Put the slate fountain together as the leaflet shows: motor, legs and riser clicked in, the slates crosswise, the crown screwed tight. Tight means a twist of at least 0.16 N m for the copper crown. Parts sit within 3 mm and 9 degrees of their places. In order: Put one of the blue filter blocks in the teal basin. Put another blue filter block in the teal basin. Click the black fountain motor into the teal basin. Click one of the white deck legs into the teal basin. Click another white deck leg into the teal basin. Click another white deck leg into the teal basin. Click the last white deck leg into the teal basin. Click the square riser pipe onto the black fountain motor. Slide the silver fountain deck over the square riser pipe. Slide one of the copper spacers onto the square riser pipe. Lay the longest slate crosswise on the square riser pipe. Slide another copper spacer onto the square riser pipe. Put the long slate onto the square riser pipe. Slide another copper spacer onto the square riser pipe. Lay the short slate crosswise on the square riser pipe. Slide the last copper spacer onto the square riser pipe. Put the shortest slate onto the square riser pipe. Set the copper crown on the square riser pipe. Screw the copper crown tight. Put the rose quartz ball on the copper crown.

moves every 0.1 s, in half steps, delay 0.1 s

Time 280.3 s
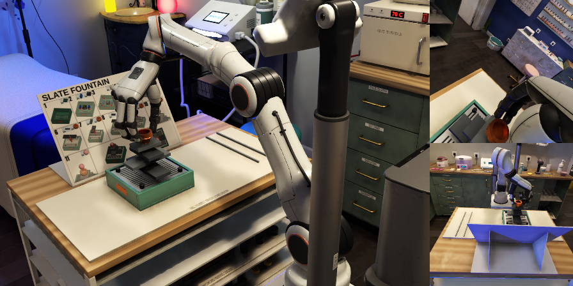C525 R444631562501600500438500421046t521533677i533600678m509600678r486557594l469556584e520586510

Rt501500500i500495500m500494500
Rt500499500i500495500m500494500
Rt500504499i500499499m500499499
Rt501512498i500498499m500498498r500500498l501500498
Rt501518496i499495498m500495497r500500496l501501496
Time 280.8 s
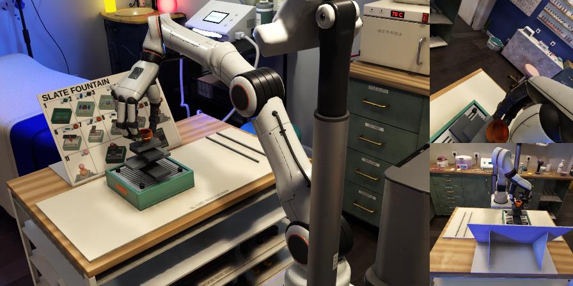C525 R444631562501600500438500421040t521534677i534595678m509595678r486557593l469556584e520586510

Rt501519496i499492499m500492498r500500496
R502500496500512500500i499492498m500492497r500500496l501501496
R502504496500526500500r500500496l501501497
R501504498500546500500t502517496r500501496l501501497
R501504498502568501500r500501496l500501497
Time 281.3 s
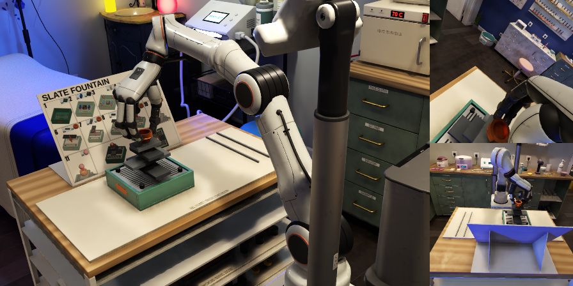C525 R444631562502600499424501435037t520536676i534594677m509595677r486557586l470558578e524582506

R501504498502578501500
R503504499503580504500t503518496m499493498r500501496l500501497
R503504499503580504500
R501504498504574502500r500501497l500501497
R501504498504568502500r499502498
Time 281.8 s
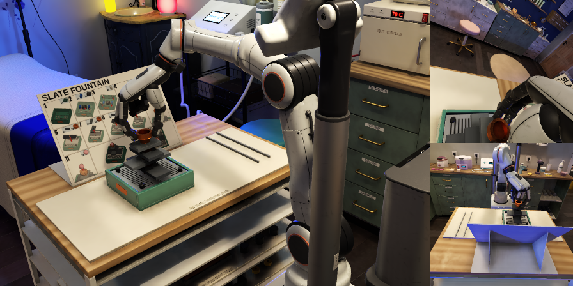C525 R443632561501600498400501503037t521536676i534594677m508595677r486559581l469559573e538573485

R501504498504566502500
R501504498504562502500
R500504500504558500500
R500504500503558499500
R501504498503558499500
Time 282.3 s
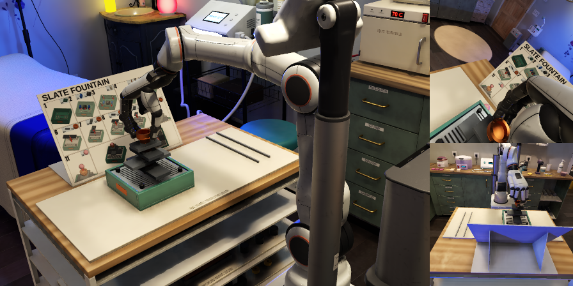C525 R443632562500600498416501554037t521536676i534595677m508595677r485560580l469560572e545571475

R500504500503556499500
R500504500503556499500
R500504500501556498500
R500504500501562498500
R499504502502572496500
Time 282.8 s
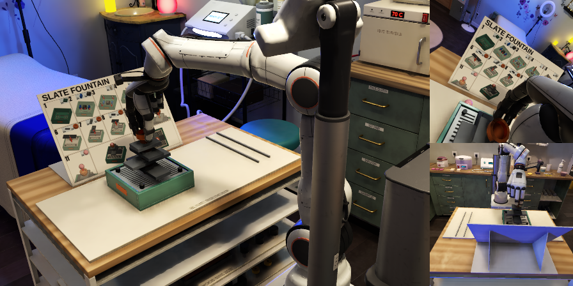C525 R443631562499600499457501590037t521536676i534595677m508595677r485560580l469560572e546571473

R499504502502576496500
R499504502499582497500
R501504503499588497500
R501504503500586496500
R502504501500582496500
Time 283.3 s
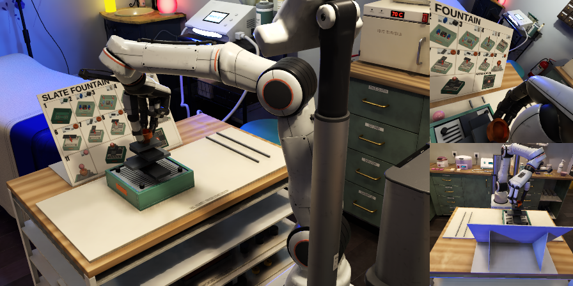C525 R443631562498600500539500592037t521536676i534595677m508595677r485560580l469560572e528574481

R502504501497576496500
R502504501497566496500
R504504502497558496500
R504504502497554496500
R504506502496536498500
